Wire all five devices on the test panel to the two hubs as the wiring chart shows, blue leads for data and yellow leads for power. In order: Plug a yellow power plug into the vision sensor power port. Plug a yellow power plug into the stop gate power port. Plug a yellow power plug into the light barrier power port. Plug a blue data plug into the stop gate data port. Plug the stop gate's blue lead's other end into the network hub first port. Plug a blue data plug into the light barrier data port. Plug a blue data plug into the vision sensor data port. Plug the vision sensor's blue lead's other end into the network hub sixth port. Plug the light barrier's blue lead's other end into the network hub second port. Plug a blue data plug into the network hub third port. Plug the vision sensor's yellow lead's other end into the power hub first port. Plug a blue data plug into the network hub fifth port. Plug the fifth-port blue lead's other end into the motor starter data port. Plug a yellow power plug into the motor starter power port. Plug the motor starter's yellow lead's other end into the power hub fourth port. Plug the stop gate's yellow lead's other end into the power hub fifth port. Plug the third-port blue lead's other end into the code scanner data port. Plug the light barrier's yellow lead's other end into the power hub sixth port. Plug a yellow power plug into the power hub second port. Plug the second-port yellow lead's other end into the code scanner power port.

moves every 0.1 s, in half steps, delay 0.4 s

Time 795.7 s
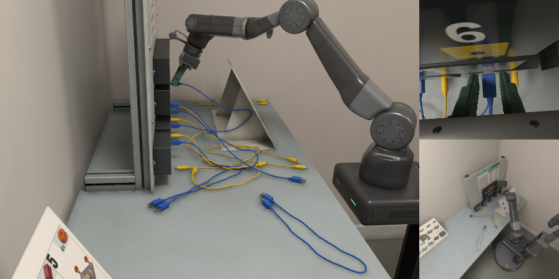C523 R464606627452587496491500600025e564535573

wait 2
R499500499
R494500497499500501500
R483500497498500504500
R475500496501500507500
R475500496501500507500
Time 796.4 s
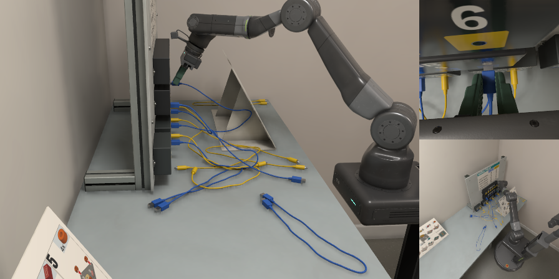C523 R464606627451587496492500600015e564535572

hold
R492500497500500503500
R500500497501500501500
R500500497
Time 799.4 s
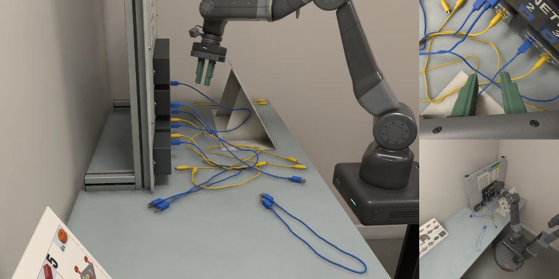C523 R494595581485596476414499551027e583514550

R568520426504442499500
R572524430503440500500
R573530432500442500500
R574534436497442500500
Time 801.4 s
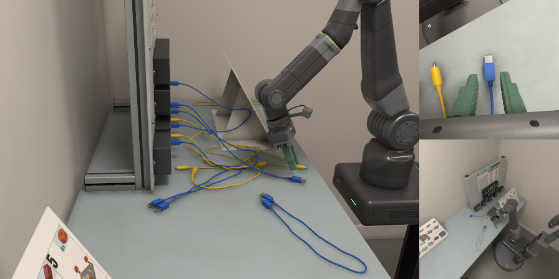C523 R561641523538592488468500405027e591510525

hold
R500500503
hold
R499500501
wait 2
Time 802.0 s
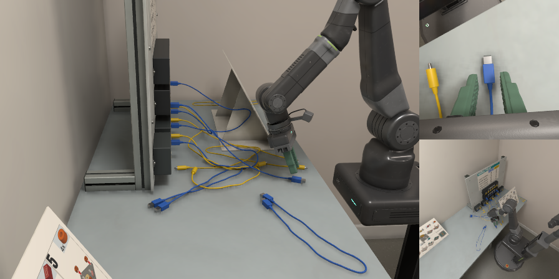C523 R561641523537592487468500405027e591509525

hold
R509516497
R514534495
R511538495
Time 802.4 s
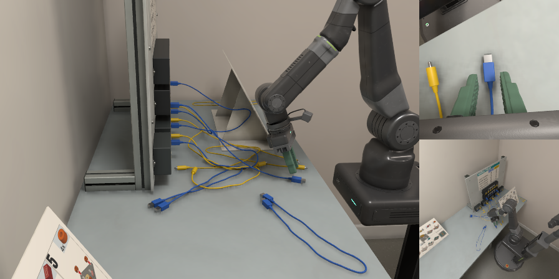C523 R561641523537592487468500405027e590510525

R509530497
R506518500
hold
hold
R501498499500500500473
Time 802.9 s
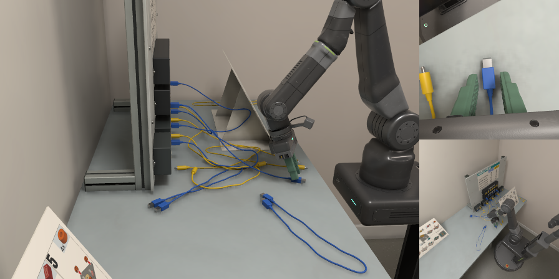C523 R562647522537592487468500405027e585512523

hold
hold
hold
hold
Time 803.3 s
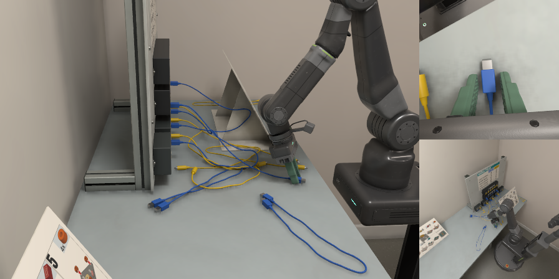C523 R563649522537592487468500405027e584513523

hold
hold
hold
R499472501500502500500
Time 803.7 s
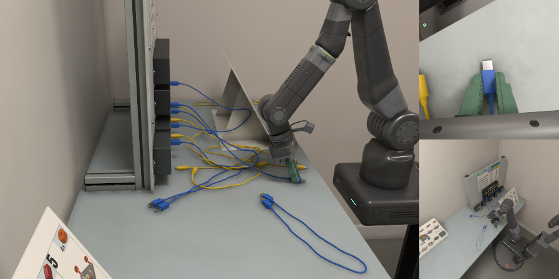C523 R563649522537592487468500405015e584513523

R497442500500508500500
R494410503500514500500
R493390504500520500500
R489380505500526500500
R487378507500528500500
R486378508499530499500
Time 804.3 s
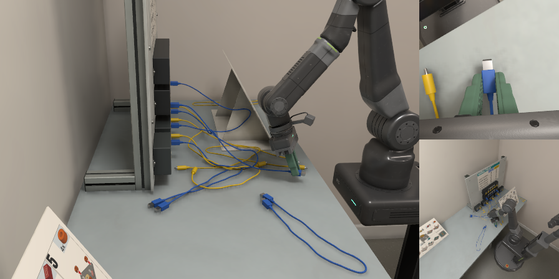C523 R562638522536592485463500407015e595508526

R483380508499532499500
R480382511500534497500
R476386512500536497500
R468394516500544500500
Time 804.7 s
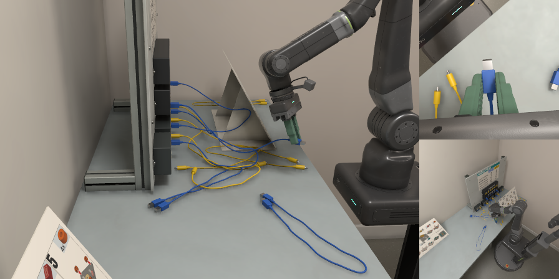C523 R559612523532592478445499417015e615502532

R460404521500550500500
R448424529499560499500
R436446538499568499500
R429470542500572500500
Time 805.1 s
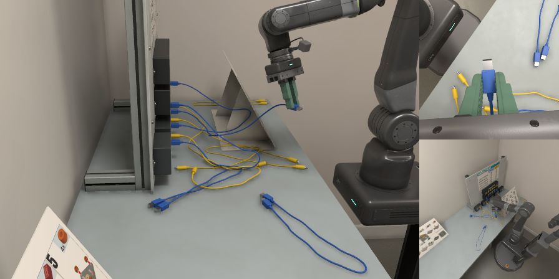C523 R553587526524592470423499436015e626500534

R426488544500572500500
R425502546500572500500
R425508548501572501500
R426514550501572501500
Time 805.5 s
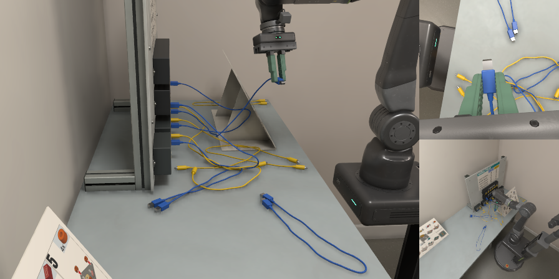C523 R541575534508592462402500479015e624501535

R426516550501572501500
R426520550501572501500
R426522550501570501500
R426524553501570501500
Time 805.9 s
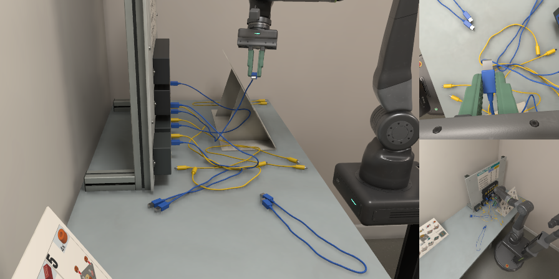C523 R524576544488592463405500532015e618501537

R427528554501568501500
R427534554501566501500
R426538556501564501500
R425548557501556501500
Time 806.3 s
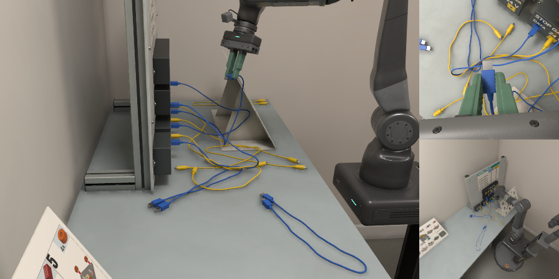C523 R508581555471592474435500576015e610503539

R423560555501546501500
R420570553503530500500
R424572544503516500500
R437560529501506501500
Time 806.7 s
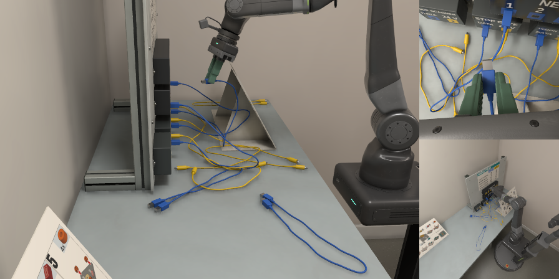C523 R492589568462592490476501597015e597507542

R453542514
R476522503501500501500
hold
R503498497500500500500
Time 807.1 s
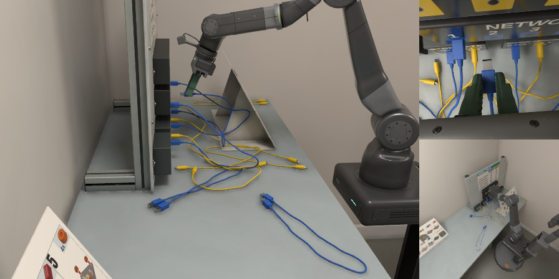C523 R477602577462592496491500600015e582514545

hold
hold
hold
hold
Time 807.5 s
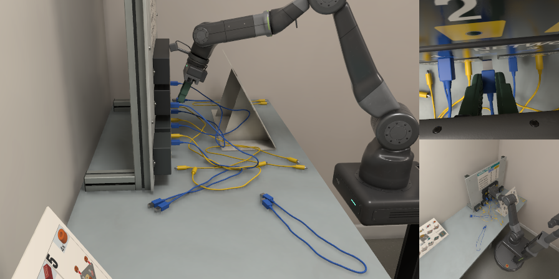C523 R472607578461592497491500600015e575518547

hold
R503498497
hold
hold
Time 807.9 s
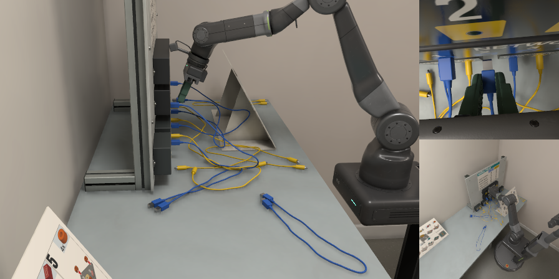C523 R473607578461592497491500600015e575518547

hold
R499498499
R496496498500500503500
R493498498
R490498498
R486498497
R483498497
R477498496500500503500
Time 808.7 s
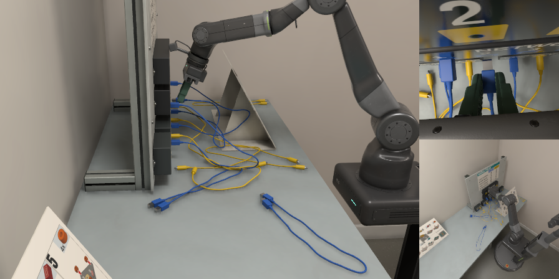C523 R472606578460592497491500600015e575518547

R473498495500500508500
R476498495
R486498497500500506500
R493498498500500503500
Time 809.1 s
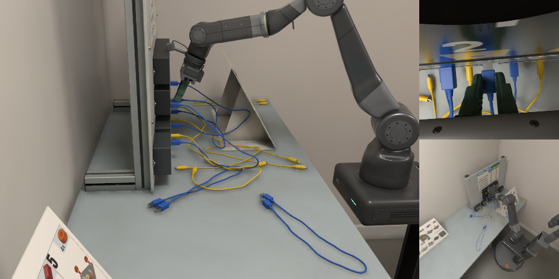C523 R469607577461592497491500600015e573520547

R501498499500500500500
hold
R501498499500500500500
hold
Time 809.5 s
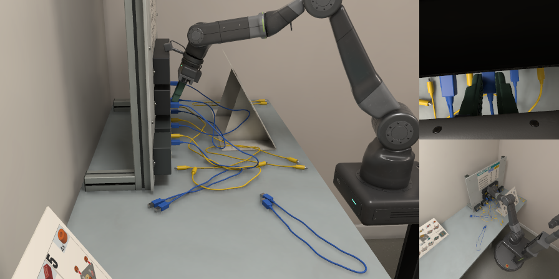C523 R468607577460592496491500600015e572521547

hold
hold
R503498497500500500512
hold
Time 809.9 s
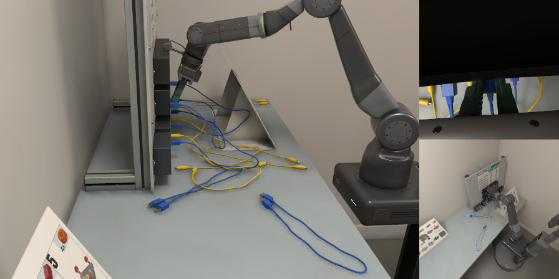C523 R468607577461592497492500600015e572521547

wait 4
R503494500
R511474500
R519454496
R526450481500496500500
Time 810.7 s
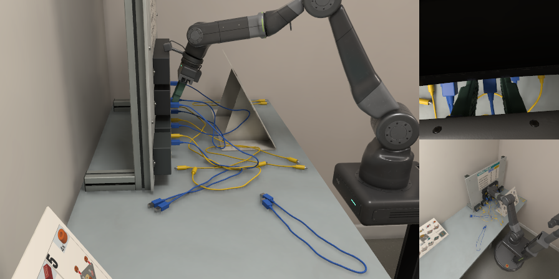C523 R468607577461592497492500600027e572520547

R527462458500492500500
R527478426501486501500
R526492399501480501500
R525504383499476501500
